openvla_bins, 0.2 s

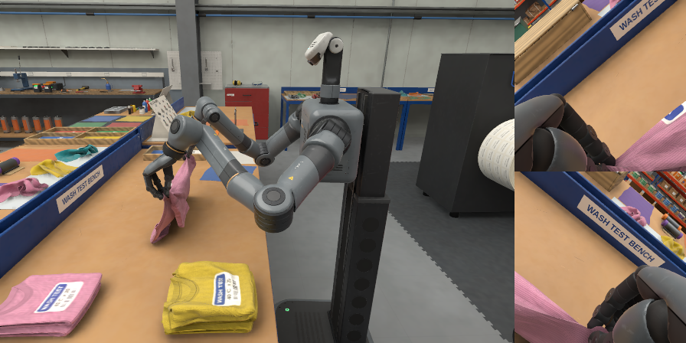R -294 -66 1334, 8 93 35, -100 8 2, 0, tips 18 46 120, 25 60 125, 6 58 125, -13 52 121. L -292 64 981, 8 93 35, 100 -8 -2, 0, tips 15 -38 124, 24 -52 125, 6 -52 126, -13 -47 121. Base. Camera 606, 1 -94 -35

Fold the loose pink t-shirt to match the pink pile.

122 126 135 128 131 129 0 128 128 128 128 128 128 128 128 128 128 128 128 117 126 135 127 131 128 0 128 128 128 128 128 128 128 128 128 128 128 128 119 128 131
